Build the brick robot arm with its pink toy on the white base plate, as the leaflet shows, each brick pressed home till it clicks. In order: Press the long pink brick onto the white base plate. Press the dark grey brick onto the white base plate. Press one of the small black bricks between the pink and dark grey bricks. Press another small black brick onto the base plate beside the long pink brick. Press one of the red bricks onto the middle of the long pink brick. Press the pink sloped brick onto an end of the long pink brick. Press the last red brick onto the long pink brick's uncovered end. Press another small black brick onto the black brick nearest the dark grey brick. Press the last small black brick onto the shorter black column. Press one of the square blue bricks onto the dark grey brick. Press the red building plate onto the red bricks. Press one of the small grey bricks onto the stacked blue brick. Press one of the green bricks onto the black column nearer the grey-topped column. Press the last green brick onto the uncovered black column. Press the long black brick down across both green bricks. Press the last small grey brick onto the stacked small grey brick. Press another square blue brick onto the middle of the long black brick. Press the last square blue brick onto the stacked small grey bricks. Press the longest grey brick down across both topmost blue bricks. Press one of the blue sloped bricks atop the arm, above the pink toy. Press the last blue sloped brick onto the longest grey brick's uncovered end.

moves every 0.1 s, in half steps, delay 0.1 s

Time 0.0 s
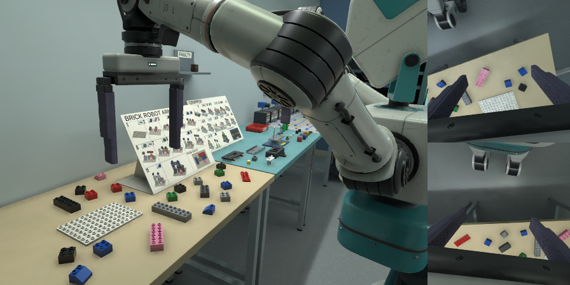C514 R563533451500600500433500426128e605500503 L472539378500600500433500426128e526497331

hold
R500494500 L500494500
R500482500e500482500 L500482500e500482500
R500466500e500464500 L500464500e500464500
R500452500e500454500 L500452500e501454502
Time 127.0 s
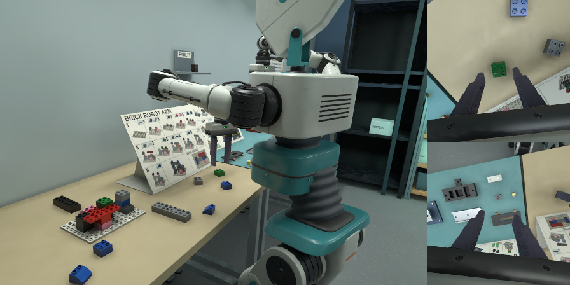C514 R557538584500600500424500435057e629492578 L512596532500600500418500443056e462514478

L499536498
L500544500
L501542502
L501528502
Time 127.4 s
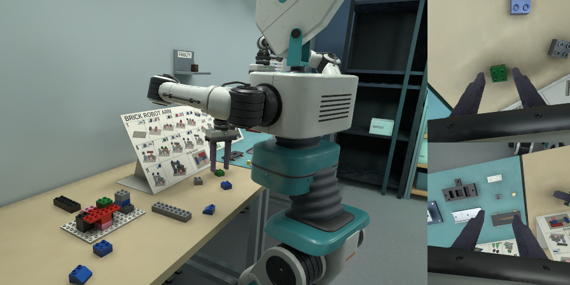C514 R557538584500600500424500435057e629492578 L512605532500600500417500444056e463519479

L500514500500500500460
L500504500500500500460
L500500500500500500460
hold
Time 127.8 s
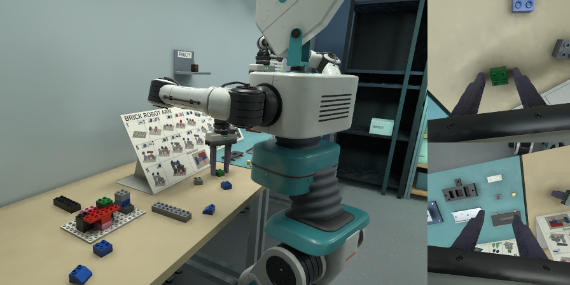C514 R557538584500600500424500435057e629492578 L512607532500600500417500444056e463520479

L500500500502500499460
L500500500500500500469
L500496500500500500500
L499476498e498482497
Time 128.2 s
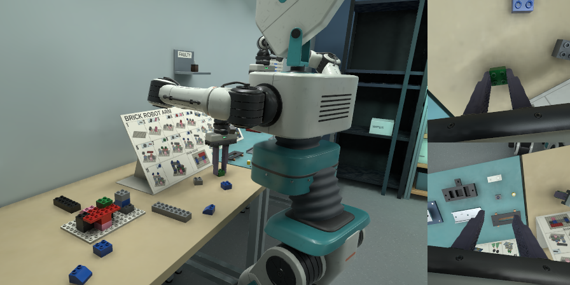C514 R557538584500600500424500435057e629492578 L512606532500600500417500444030e463520479

L495452496e493464488
L483424480500498500500
L465408458498494501500
L443418434500492500500
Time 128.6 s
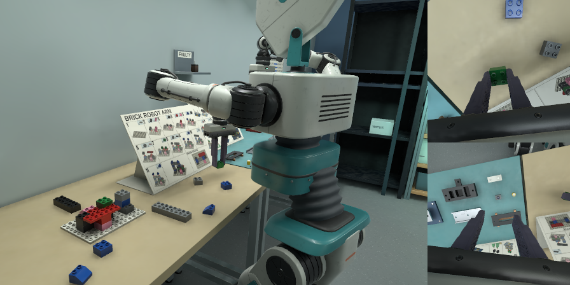C514 R557538584500600500424500435057e629492578 L510594529500600501418500443030e461514476

L429442415499490498500
L420466404497488499500e452486379
L415484400496488500500e461494371
L414496398497488499500e473506364
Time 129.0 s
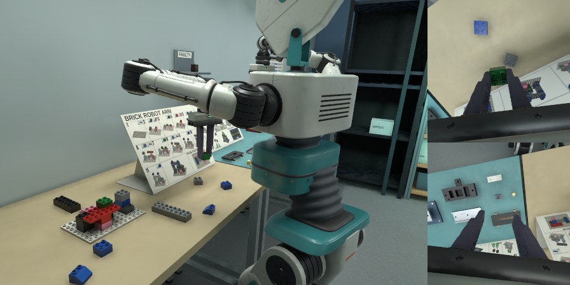C514 R557538584500600500424500435057e629492578 L494583511500600501423501436030e450508454

L413500396498488501500
L413502396498488501500
L413500396498488501500
L413500396497488502500
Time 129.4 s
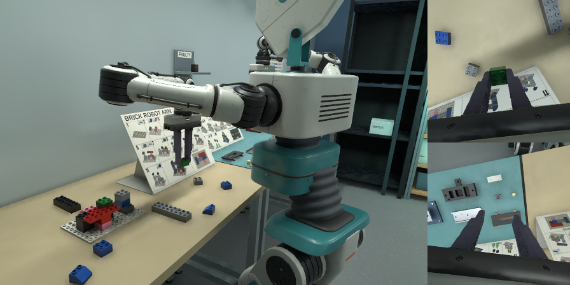C514 R557538584500600500424500435057e629492578 L476582489501600501429501430030e446511422

L413502396497488502500
L413502396498488501500
L413502396498488501500
L413502396496488500500
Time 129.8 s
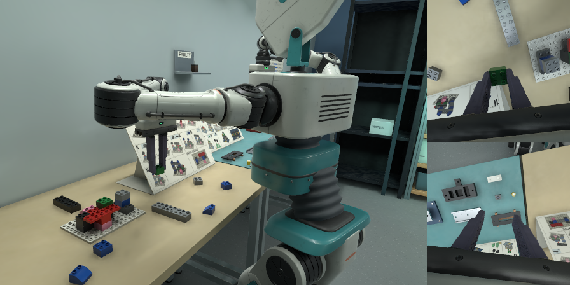C514 R557538584500600500424500435057e629492578 L457582467500600501435501424030e454518394

L413502396496488500500
L413502396498488501500
L412502395499488503500e548526452
L412506395498490501500e537522465
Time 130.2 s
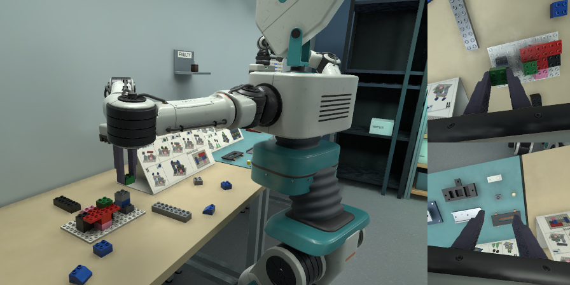C514 R557538584500600500424500435057e629492578 L436582442500600501443501418030e469525375

L415512400498490501500e529518475
L427524411
L443534430
L465540458497498502500
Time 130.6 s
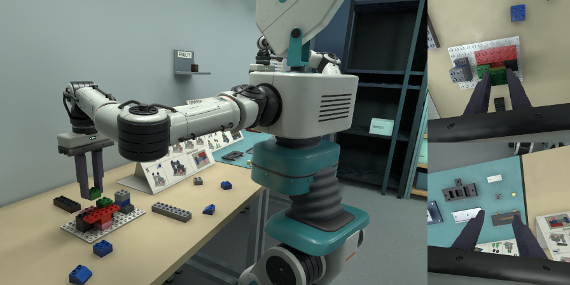C514 R557538584500600500424500435057e629492578 L422586425501600501447501415030e473528371

L485540483
L495526496
hold
hold
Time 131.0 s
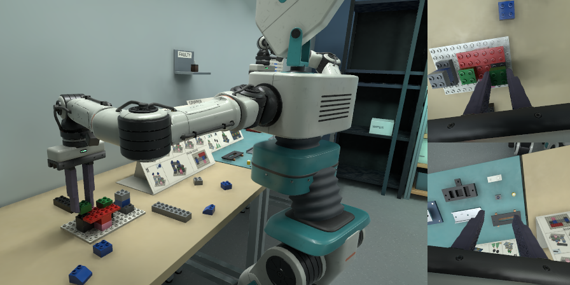C514 R557538584500600500424500435057e629492578 L419592422500600500447500415030e474528371

hold
L505506497
L509510495500498500500
L506510494
L504506495
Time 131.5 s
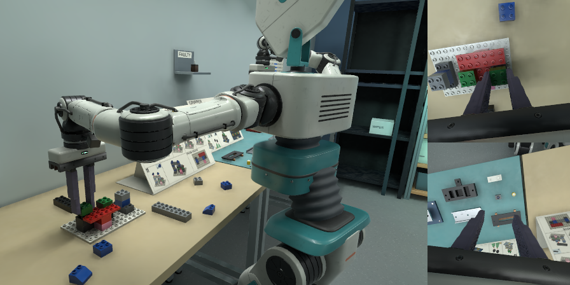C514 R557538584500600500424500435057e629492578 L420593421500600500448500415030e475528370

L501504494
L498504497
L500502500
L503504505
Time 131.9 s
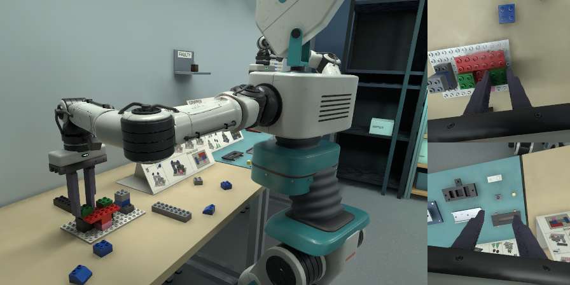C514 R557538584500600500424500435057e629492578 L420594420500600500448500415030e475528369

L502510503
L500516500
L499522498
L499524498
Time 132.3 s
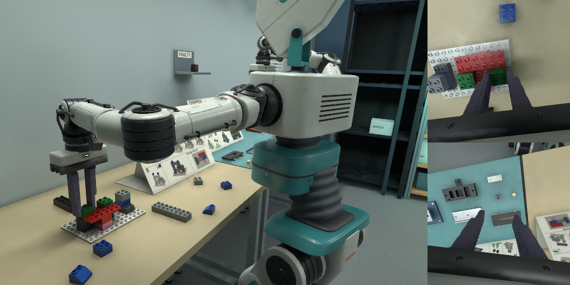C514 R558538584500600500424500435057e629492578 L420595421499600500448500415030e475528369

L499524498
hold
hold
L500514500
L500506500500500500514
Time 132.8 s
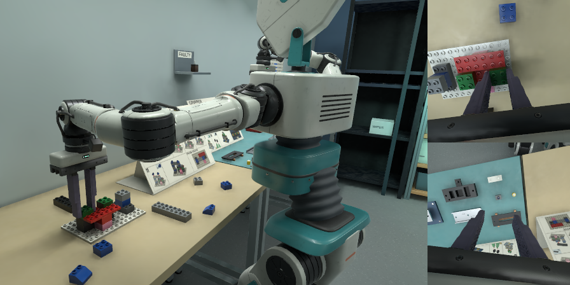C514 R558538584500600500424500435057e629492578 L420595421499600500448500415030e475527370

L500504500500500500513
hold
hold
hold
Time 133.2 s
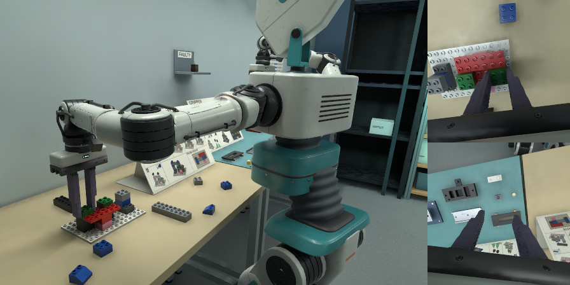C514 R557538584500600500424500435057e629492578 L420595421499600500448500415034e475528369

hold
L498496501
L499482503e502506499
L496466505500500500513e498506501
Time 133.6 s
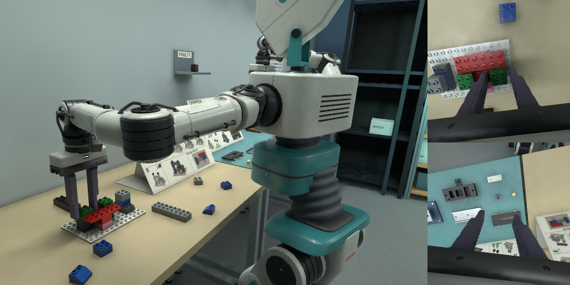C514 R557538584500600500424500435057e629492578 L420594421499600500448500415043e475528370

L484466519
L465474538
L443484563
L429494579500502500500
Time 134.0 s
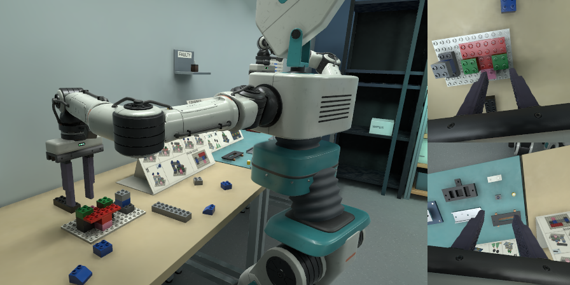C514 R557538584500600500424500435057e629492578 L415588427500600500448500415047e470527373

L421500586
L420504584500502500500e437468600
L431518575e451474591
L445528560
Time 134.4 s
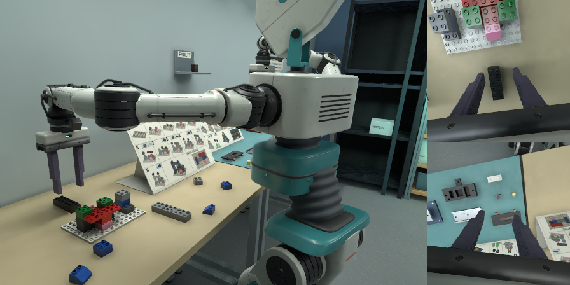C514 R557538584500600500424500435057e629492578 L398589445501600500447500415056e455520393

L467536534
L483534515
L495522503
L498508501
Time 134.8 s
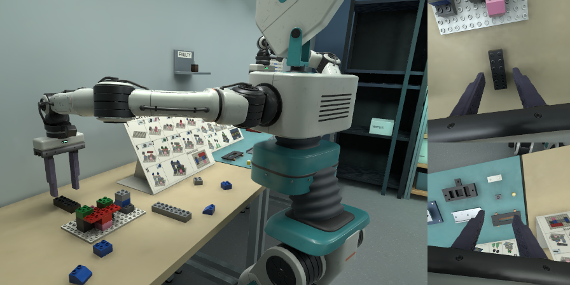C514 R557538584500600500424500435057e629492578 L392596452501600500447500415056e450519405

hold
hold
L500520500500502500500
L499538503
L499546503
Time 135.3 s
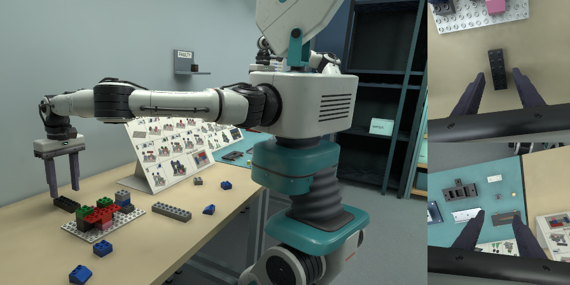C514 R557538584500600500424500435057e629492578 L392598452500600500446500416056e449520405

L499540503
L500526500
L500512500501500502460
L500504500501500502460
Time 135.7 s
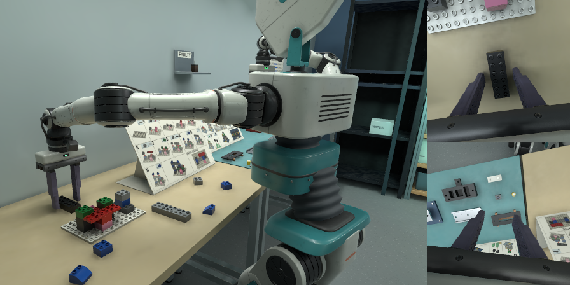C514 R557538584500600500424500435057e629492578 L392606452500600500446500416056e449522407

L500502500500500500460
L500500500500500500460
L500500500500500500490
L500500500500500500490
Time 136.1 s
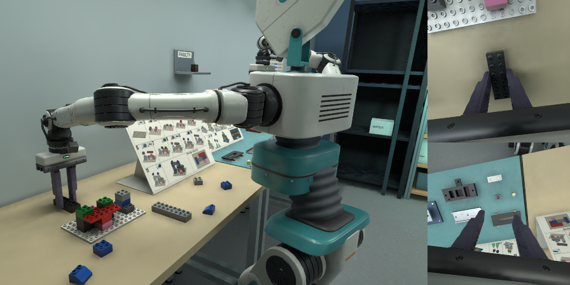C514 R557538584500600500424500435057e629492578 L392607452500600500446500416030e449522407

L500496500500500500490
L502478499500504500500
L503456498500512500500
L510434494500538500500
